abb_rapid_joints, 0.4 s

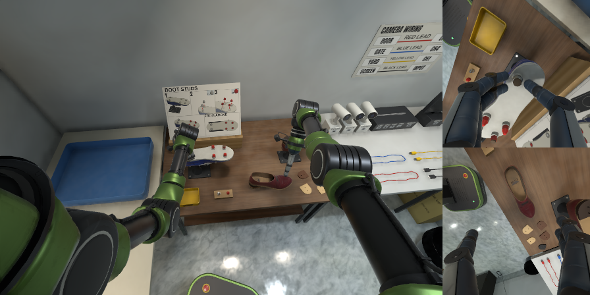R joints -9 61 15 6 -115 10, 673 -115 1064, 0 0 -100, 100 0 0, 126, tips 0 -75 146, 12 74 147, -12 74 147. L joints 9 20 72 -27 -63 -134, 627 352 969, -2 -2 -100, 65 76 -3, 25, tips 0 22 146, 12 -20 146, -12 -20 146. Torso joints 819. Base. Camera 108 22 1817, 58 17 -80, 28 -96 0
T_ROB_R: MoveAbsJ [-9.0,60.7,15.0,6.4,-115.3,9.7], vmax, fine, tool0;
T_ROB_R: g_MoveTo 126.1;
T_ROB_R: Set_thumb [0.0,-74.8,145.6];
T_ROB_R: Set_index [11.5,73.6,146.7];
T_ROB_R: Set_middle [-11.5,73.6,146.7];
T_ROB_L: MoveAbsJ [9.3,20.0,72.2,-26.5,-63.4,-134.1], vmax, fine, tool0;
T_ROB_L: g_MoveTo 25.0;
T_ROB_L: Set_thumb [0.0,21.6,145.6];
T_ROB_L: Set_index [11.5,-20.5,146.4];
T_ROB_L: Set_middle [-11.5,-20.5,146.4];
Set_torso [818.9];
Set_base [0.0,0.0,0.0];

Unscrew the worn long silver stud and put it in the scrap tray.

T_ROB_R: MoveAbsJ [-9.0,60.7,15.1,6.4,-115.3,9.7], vmax, fine, tool0;
T_ROB_L: MoveAbsJ [9.3,19.8,71.8,-26.6,-62.7,-133.9], vmax, fine, tool0;
T_ROB_L: Set_thumb [0.0,21.5,145.1];
T_ROB_L: Set_index [11.5,-20.7,146.2];
T_ROB_L: Set_middle [-11.5,-20.7,146.2];
